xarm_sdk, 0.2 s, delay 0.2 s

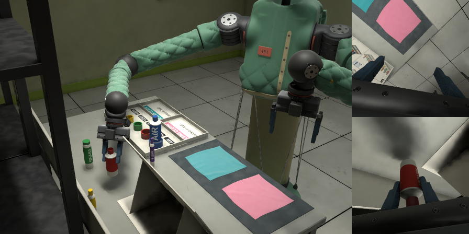R 892 -392 130, 41 10 -91, -25 97 0, 41. L 783 203 348, 0 0 -100, 0 100 0, 110. Base. Camera 1736 300 871, -79 -40 -47, -46 89 1
right.set_servo_cartesian([892.3, -391.9, 129.7, -179.8, 24.9, -165.2])
right.set_gripper_position(319)
left.set_servo_cartesian([783.1, 203.3, 348.1, 179.9, -0.1, -180.0])
left.set_gripper_position(850)
base.move(0.0, 0.0, 0.0)

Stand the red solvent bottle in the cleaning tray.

right.set_servo_cartesian([892.7, -391.5, 137.6, -179.8, 25.0, -165.2])
right.set_gripper_position(289)
left.set_servo_cartesian([783.5, 202.8, 347.8, 179.9, -0.1, -180.0])
